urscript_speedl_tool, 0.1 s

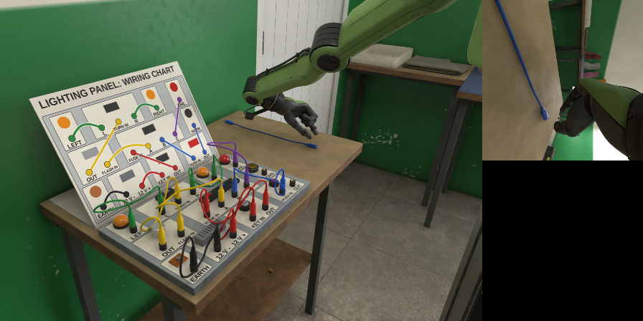R 221 463 1060, 62 62 -49, 61 1 79, 11, tips 15 28 124, 15 65 125, 7 43 74, -10 41 66. Camera 1332, 0 47 88, 100 -1 0

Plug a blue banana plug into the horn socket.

speedl(in_tool([0.057, 0.000, 0.047, -0.02, 0.23, -0.06]), a=5)
rq_move(226)
set_thumb([0.000, 0.000, 0.000])
set_index([0.000, 0.000, 0.000])
set_middle([0.000, 0.000, 0.000])
set_ring([0.000, 0.000, 0.000])
